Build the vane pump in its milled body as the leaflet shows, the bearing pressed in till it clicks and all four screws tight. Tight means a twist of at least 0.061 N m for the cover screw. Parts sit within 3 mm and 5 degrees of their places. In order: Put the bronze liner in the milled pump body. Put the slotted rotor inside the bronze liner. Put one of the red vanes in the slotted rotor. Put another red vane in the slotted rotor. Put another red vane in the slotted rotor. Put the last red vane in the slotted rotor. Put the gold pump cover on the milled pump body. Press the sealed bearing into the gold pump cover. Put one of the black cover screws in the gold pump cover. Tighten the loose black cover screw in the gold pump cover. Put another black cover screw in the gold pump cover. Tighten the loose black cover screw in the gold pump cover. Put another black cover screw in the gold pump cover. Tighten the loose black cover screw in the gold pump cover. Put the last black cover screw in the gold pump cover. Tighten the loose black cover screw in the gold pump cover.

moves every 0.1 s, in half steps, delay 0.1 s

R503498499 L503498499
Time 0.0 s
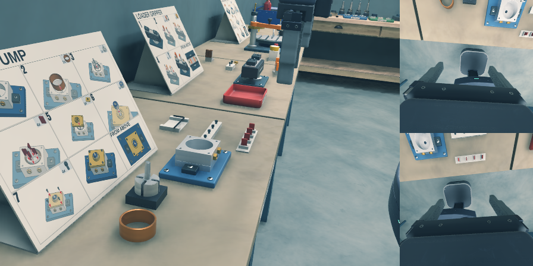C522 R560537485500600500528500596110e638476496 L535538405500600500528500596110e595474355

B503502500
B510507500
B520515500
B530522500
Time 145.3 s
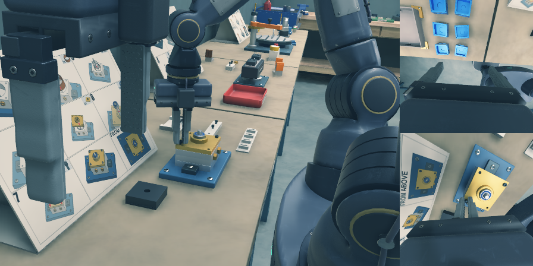C522 R495588451501600498599499513007e552478465 L483537320500600500527500596110e561477313

R497500498501598503500
R497500498499600502500e502496482
R497500498499600502500
R495498497501592503515
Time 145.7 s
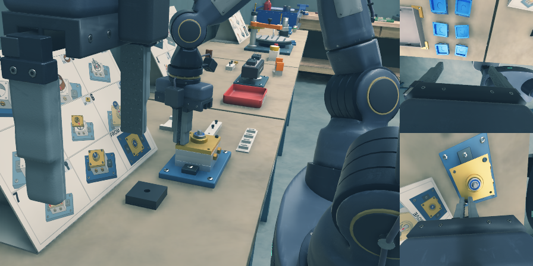C522 R495588451500600498575499433007e553477459 L483537320500600500527500596110e561477313

R495498497501556503507
R495498497501518503500
hold
hold
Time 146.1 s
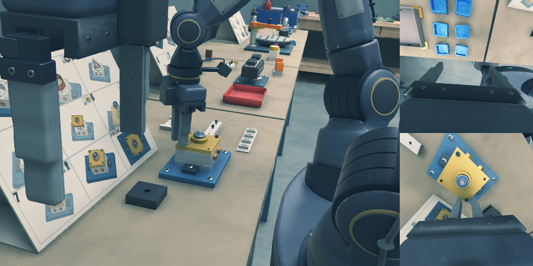C522 R494588451498600499547500412022e553476457 L483537320500600500527500596110e561477313

hold
hold
hold
R503500502500454500500
R503500502500408500500
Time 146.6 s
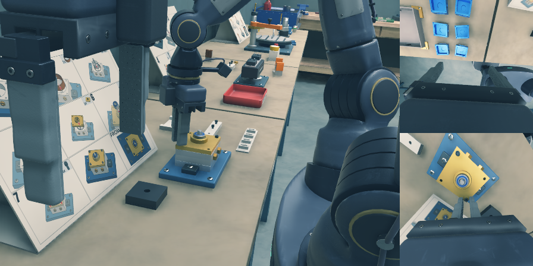C522 R494588451498600499548500412014e553476457 L483537320500600500527500596110e561477313

R504500505498394499500
R505500503498392499500
R504500500499392502500
R503498499499390502500
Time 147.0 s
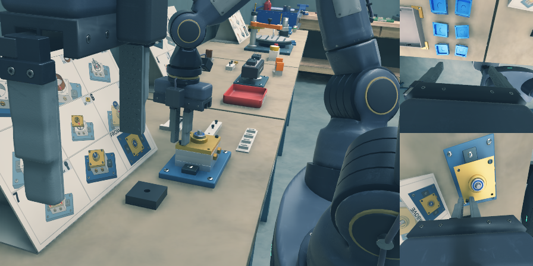C522 R494588451500600497594499467014e552477463 L483537320500600500527500596110e561477313

R503498499500392500500
R503498499500392500500
R504500500500390500500
R504500500500392500500
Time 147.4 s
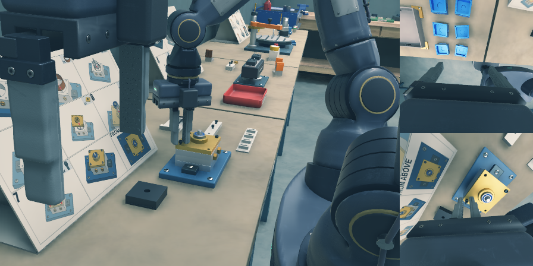C522 R494588451501600498588500548014e552479468 L483537320500600500527500596110e561477313

R502498501500392500500
R502500501500390500500
R502500501500392500500
R502498501500392500500
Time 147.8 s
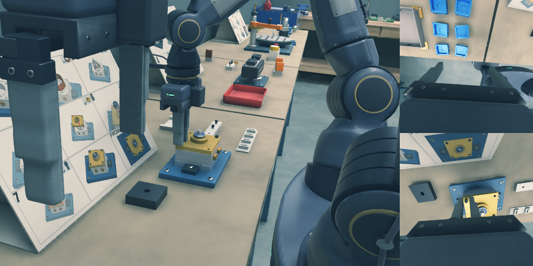C522 R495588451503600500514500599014e551481473 L483537320500600500527500596110e561477313

R502498501500390500500e499510525
R502500501500390500500
R502500501500390500500
R502498501500394500500
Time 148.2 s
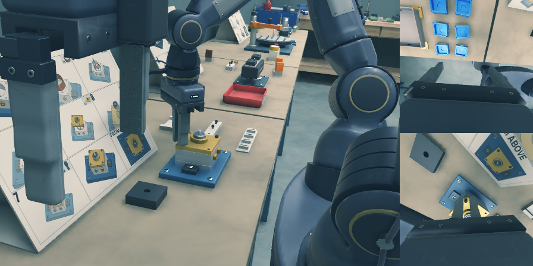C522 R495588451502600502444500583014e550483477 L483537320500600500527500596110e561477313

R503498499500392500500
R503500499500392500500
R500500500500390500500
R500500500499392502500
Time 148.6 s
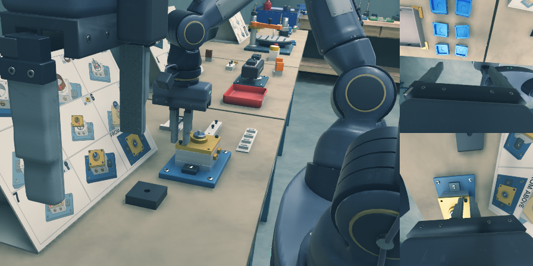C522 R495588451501600503401500516014e551485481 L483537320500600500527500596110e561477313

R503498499499392502500
R504498500500394500500
R503498499500392500500
R501500498500392500500e498520529
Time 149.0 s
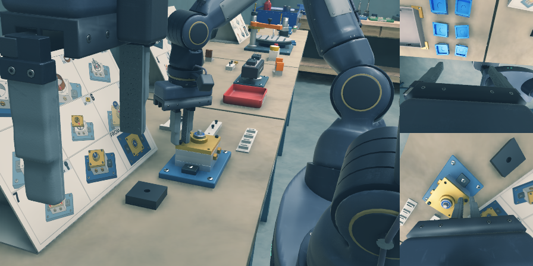C522 R495588451498600502421500438014e551487485 L483537320500600500527500596110e561477313

R501500498500390500500
R502498501500394500486
R502498501500394500500
R503500499500406500500
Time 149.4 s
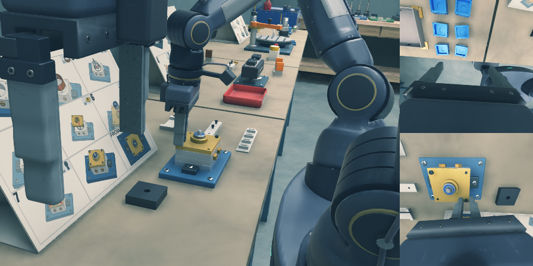C522 R494588451498600500492500400014e551492491 L483537320500600500527500596110e561477313

R503500499500482500500
R502500501499566502500
R502498501499602502500
R503498499500608500500
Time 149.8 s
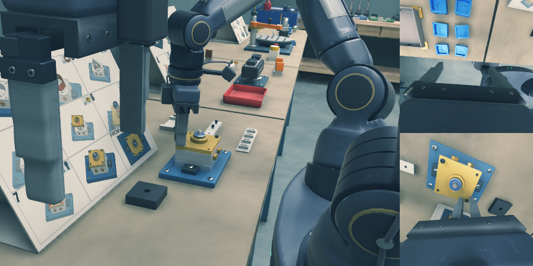C522 R494588451497600500507500400014e551492492 L483537320500600500527500596110e561477313

R503500499501608498500
R503500499500610500500
R503500499500610500500
R503500499500606500500
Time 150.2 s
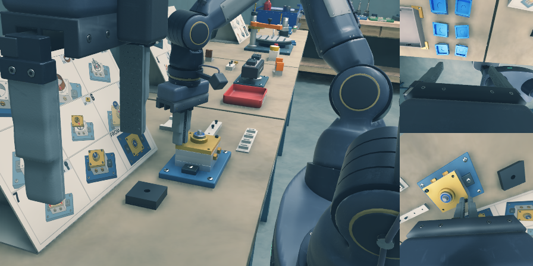C522 R495588451498600502431500428007e551488486 L483537320500600500527500596110e561477313

R503500499500608500500
R503500499500608500500e498492485
R503500499500608500500
R501498498500608500500
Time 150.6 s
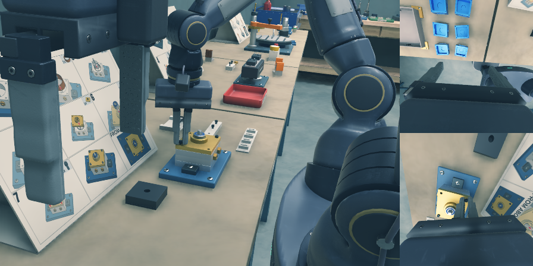C522 R495588451500600503400500502007e551485482 L483537320500600500527500596110e561477313

R500498500500608500500
R500498500500608500500
R500498500501608503500
R500500500501608503500
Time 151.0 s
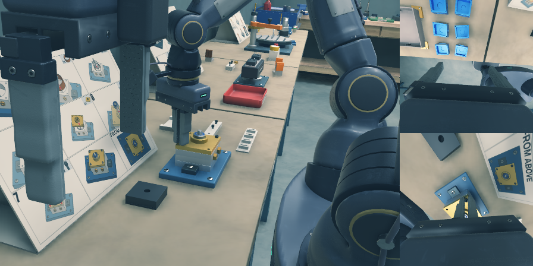C522 R495588451503600502433501574007e551483477 L483537320500600500527500596110e561477313

R500498500500610500500
R498498499500608500500
R497498501502608501500
R497500501502608501500
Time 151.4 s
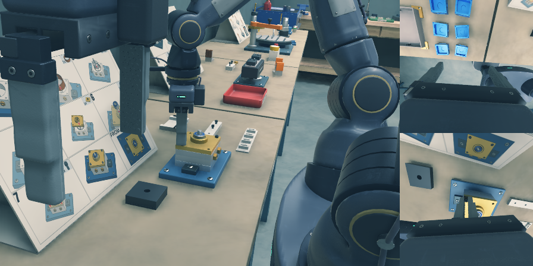C522 R495588451503600500510500599007e551481473 L483537320500600500527500596110e561477313

R497500501501608503500
R497498501501608503500
R497498501502610501500
R496498502502610501500
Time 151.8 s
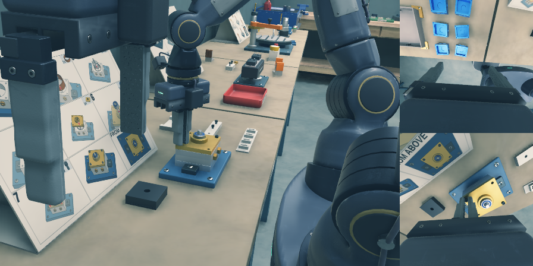C522 R495588451502600498579499561007e551479468 L483537320500600500527500596110e561477313

R496498502501608503500e504494486
R498498503501610503500
R498498503501610503500
R498498503502606501500
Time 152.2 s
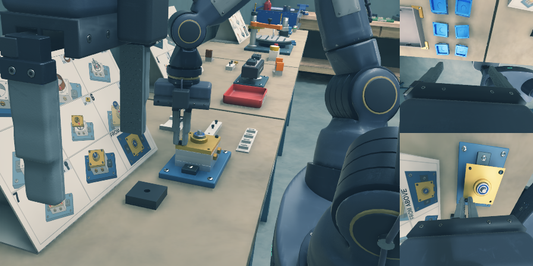C522 R495588451500600497598499482007e552478464 L483537320500600500527500596110e561477313

R498498503500608500500
R498498503502602501514
R499498502502562501507
R499498502501522503500
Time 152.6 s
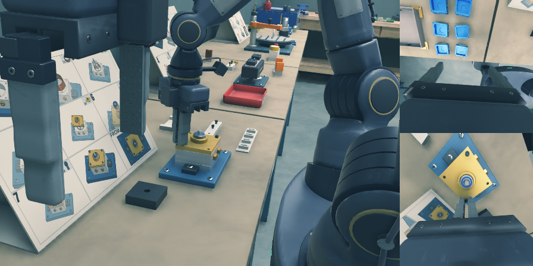C522 R494588451499600498556499417007e552476458 L483537320500600500527500596110e561477313

hold
hold
R502500501500498500500
hold
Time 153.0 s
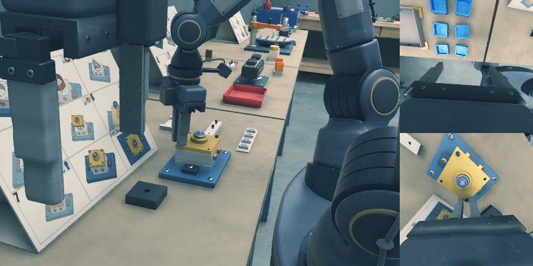C522 R494588451498600499547500412014e553476457 L483537320500600500527500596110e561477313

hold
hold
R504498500500454500500
R505498499500408500500
R504498500500394500500
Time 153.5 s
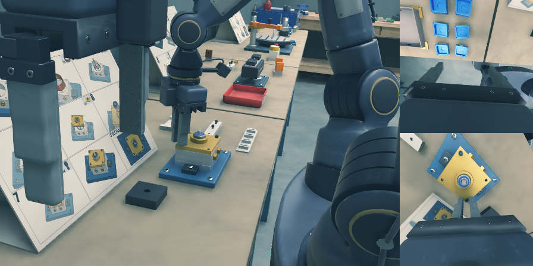C522 R494588451498600498566500425014e553477460 L483537320500600500527500596110e561477313

R503498499500390500500
R503498499500392500500
R502498501500392500500
R503498502500392500500
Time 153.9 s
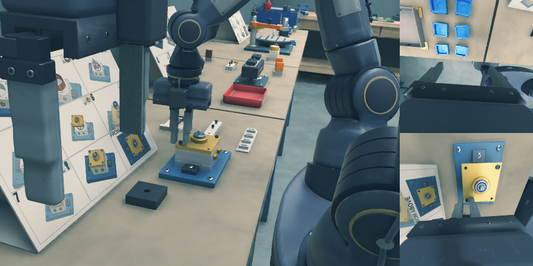C522 R494588451500600498599500489014e552478464 L483537320500600500527500596110e561477313

R504500500500392500500
R503500502500392500500
R503500502500392500500
R503500502500390500500
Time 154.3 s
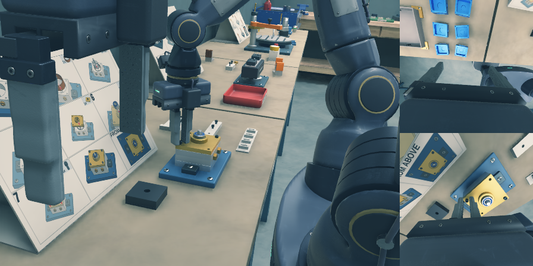C522 R494588451502600498576500565014e552479469 L483537320500600500527500596110e561477313

R503500499500394500500
R503500499500392500500
R502498501500390500500
R502498501500390500500e498512527
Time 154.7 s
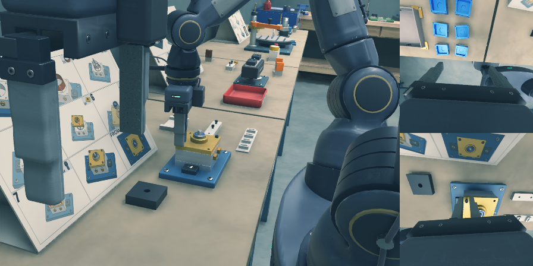C522 R495588451502600500505500600014e551481473 L483537320500600500527500596110e561477313

R502498501500390500500
R502500501500390500500
R502498501500392500500
R502498501500392500500
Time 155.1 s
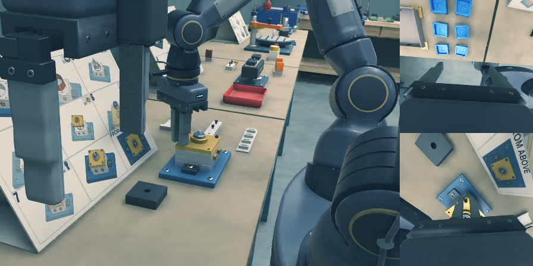C522 R495588451502600502429500570014e551484478 L483537320500600500527500596110e561477313

R502498501500392500500
R503500499500392500500
R503500499500390500500
R501498498500392500500
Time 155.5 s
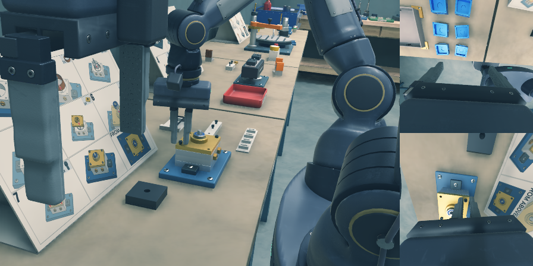C522 R495588451500600502401500485014e551486483 L483537320500600500527500596110e561477313

R500498500500392500500
R502500501499392502500
R502500501499392502500
R500498500500394500500
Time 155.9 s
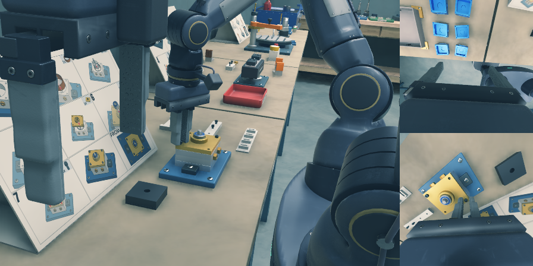C522 R495588451498600501436500423014e551488487 L483537320500600500527500596110e561477313

R501498498500392500486e497524531
R503500499500390500500
R504500500500408500500
R503500499500482500500
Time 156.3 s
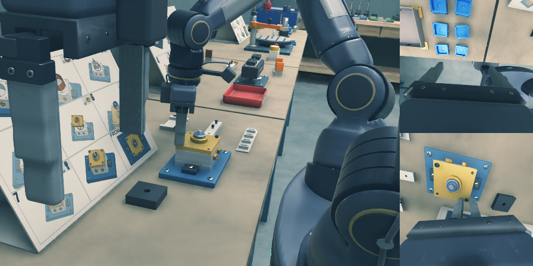C522 R494588451498600500512500401014e551493493 L483537320500600500527500596110e561477313

R502500501500564500500
R501500503500602500500
R501500503500608500500
R501500503502608501500
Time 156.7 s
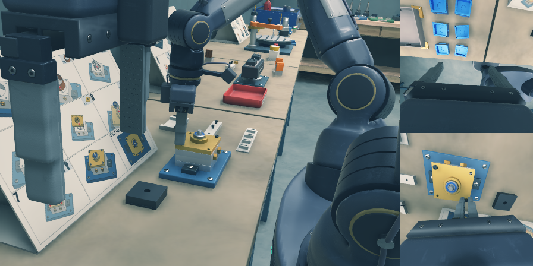C522 R494588451498600500486500401007e551491491 L483537320500600500527500596110e561477313

R501500503502608501500
R502500501502610501500
R502498501500608500500
R500498500500610500500
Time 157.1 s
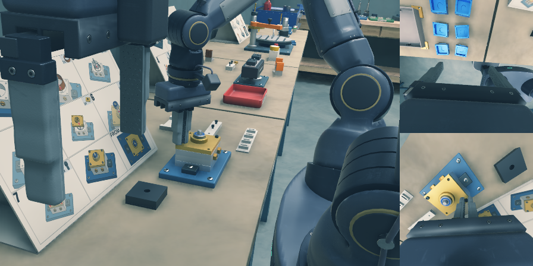C522 R495588451499600502418500443007e551487485 L483537320500600500527500596110e561477313

R500498500502608501500
R500498500501608503500
R500498500499610502500
R500498500499610502500
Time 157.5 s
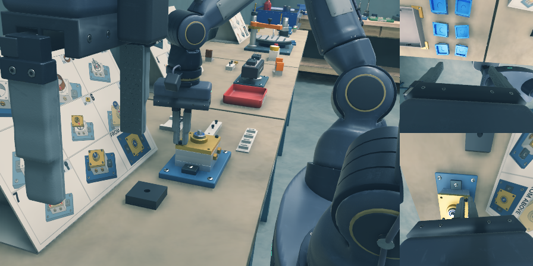C522 R495588451501600503402500521007e551485480 L483537320500600500527500596110e561477313

R498498499502608501500e499494486
R498498499502610501500
R498498499499608502500
R498498499499608502500
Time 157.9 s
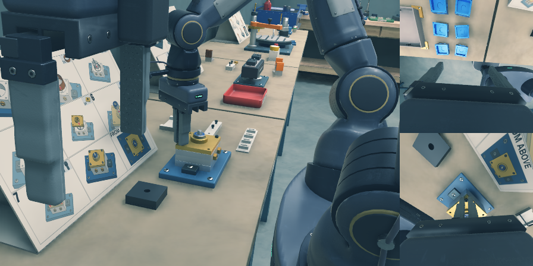C522 R495588451503600502450500587007e551483476 L483537320500600500527500596110e561478313

R498498499502608501500
R498498499502608501500
R498498499501606503500
R497498501501608503500
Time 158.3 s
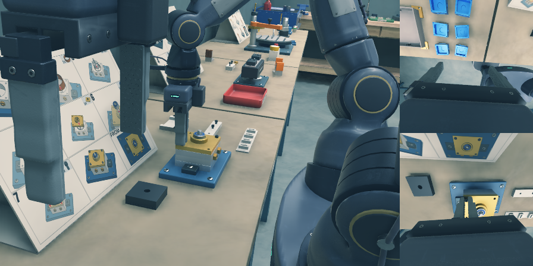C522 R495588451504600500530499595007e551481472 L483537320500600500527500596110e561478313

R500500500499608502500
R499500502499608502500
R499500502502610501500
R499500502502608501500
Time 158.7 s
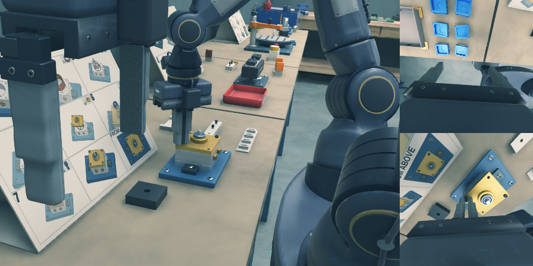C522 R495588451501600497594500534007e552479466 L483537320500600500527500596110e561478313

R499500502500610500500
R499498502500610500500
R499498502502606501500
R499498502502610501500
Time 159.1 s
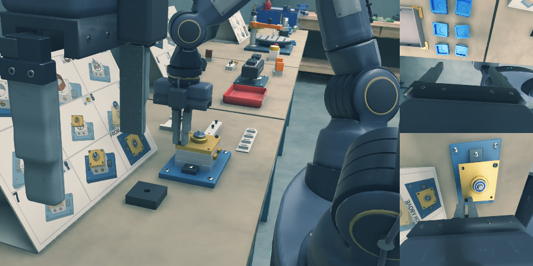C522 R494588451500600497588499453007e553477460 L483537320500600500527500596110e561478313

R501498503502600501515e501494479
R501498503500562500507
R501498503500522500500
hold
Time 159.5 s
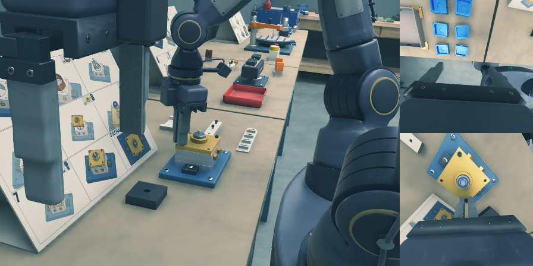C522 R494588451498600498548499412007e552476458 L483537320500600500527500596110e561477313

hold
hold
hold
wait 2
R503500499499454502500
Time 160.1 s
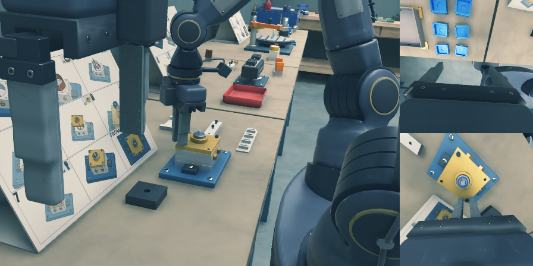C522 R494588451498600499548500412014e552476458 L483537320500600500527500596110e561477313

R503498499499408502500
R504498500500394500500
R504498500500392500500
R503498499500392500500
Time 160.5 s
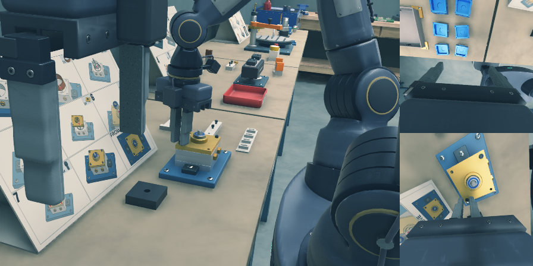C522 R494588451499600498586500449014e553477462 L483537320500600500527500596110e561477313

R503498499500392500500
R504500500500392500500
R503500502500392500500
R503500502500392500500
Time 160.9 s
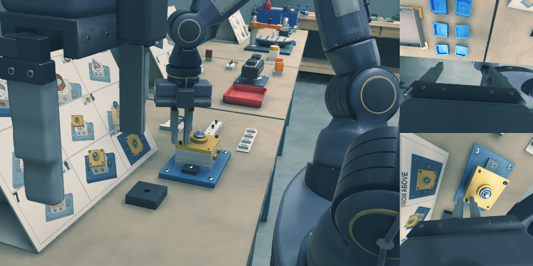C522 R494588451501600498596500529014e552479467 L483537320500600500527500596110e561477313

R502500501500390500500
R502498501500392500500
R502498501500392500500
R503498499500392500500
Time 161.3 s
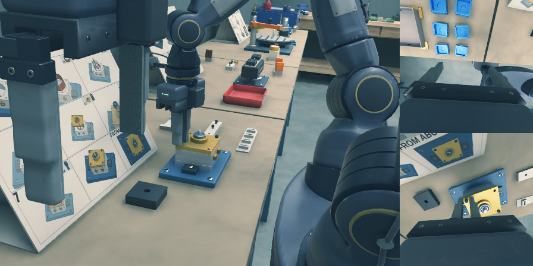C522 R494588451503600499544500590014e551480471 L483537320500600500527500596110e561477313

R503500502500394500500
R503500502500392500500
R502500501500390500500
R503500499500392500500
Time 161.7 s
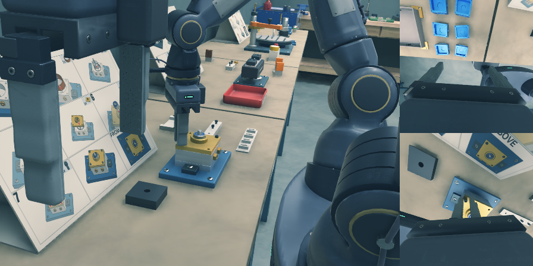C522 R495588451502600501463500593014e551482475 L483537320500600500527500596110e561477313

R503500499500392500500e499512525
R502500501500390500500
R502500501500390500500
R503498499500390500500
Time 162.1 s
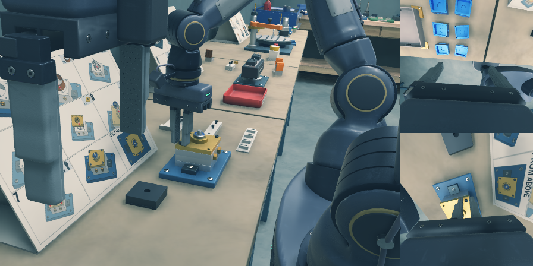C522 R495588451501600503407500537014e551485480 L483537320500600500527500596110e561477313

R501498498500392500500
R500498500500392500500
R500500500500392500500
R502500501500392500500
